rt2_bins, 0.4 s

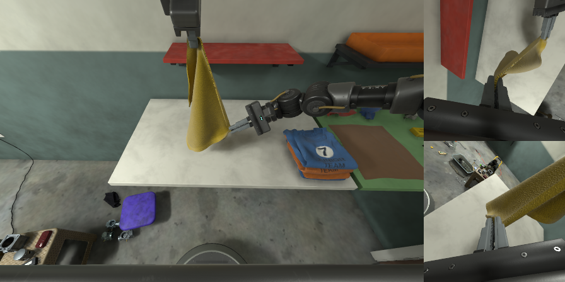R 536 -80 995, -8 87 -49, 51 46 73, 4. L 554 43 1278, 56 0 -83, -83 1 -56, 3. Base. Head 0 49. Camera 129 0 1392, 66 0 -75, 0 -100 0

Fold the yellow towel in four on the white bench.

0 128 128 128 128 128 128 252 128 128 128 128 128 128 255 128 128 128 128 128
